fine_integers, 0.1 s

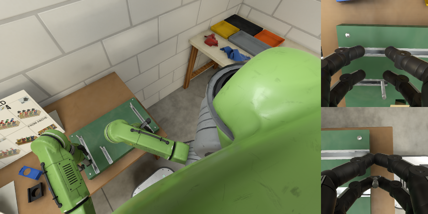R 320 -142 104, 0 -45 -89, -100 0 0, 0, tips 19 -5 146, 18 6 146, -18 10 146, -18 -8 146. L 401 173 106, 0 3 -100, 100 0 0, 24, tips 18 20 147, 18 -20 146, -18 -20 147, -18 20 146. Base. Camera 84 -40 811, 40 -31 -86, -61 -79 0
32020,-14199,10398,19631,-19579,4707,0,1862,-543,14575,1842,586,14569,-1842,1011,14630,-1842,-841,14636,40103,17269,10632,-22086,-22001,-378,2437,1842,2019,14653,1842,-2018,14645,-1842,-1969,14672,-1842,1986,14640,0,0,0

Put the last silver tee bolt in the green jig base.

31333,-11565,8419,19686,-19660,4539,0,1863,180,14223,1842,-464,14039,-1842,-340,13998,-1842,458,13995,39876,17786,10537,-22231,-22137,-1,2445,1842,2026,14652,1842,-2028,14640,-1842,-1978,14668,-1842,1994,14635,-3,-4,2
